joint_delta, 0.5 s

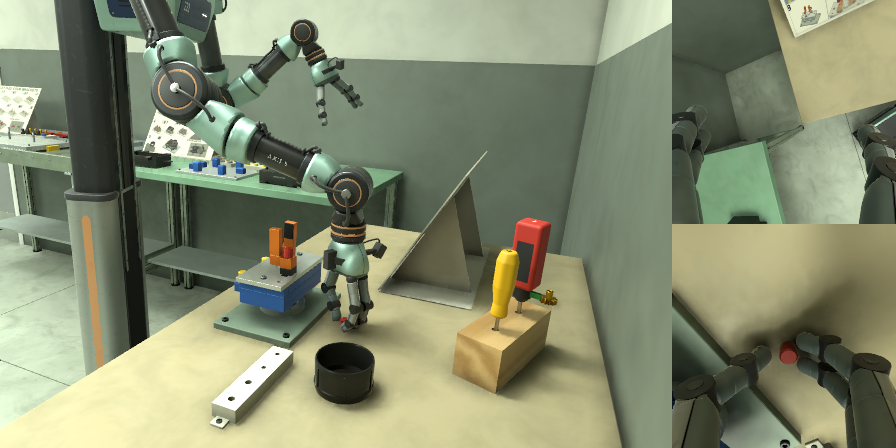R joints 19 16 50 16 -70 42, 480 -389 17, 0 0 -100, 61 -79 0, 21, tips 0 -20 145, 12 19 147, -12 19 147. L joints 0 10 134 10 -106 53, 462 259 340, 47 0 -88, -62 -71 -33, 126, tips 0 75 145, 12 -74 147, -12 -74 147. Torso joints 938. Base. Camera 453 -1171 418, 1 96 -28, 100 1 5

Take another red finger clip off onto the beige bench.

R442539692532367338501t500500500i500500500m500500500 B500500500
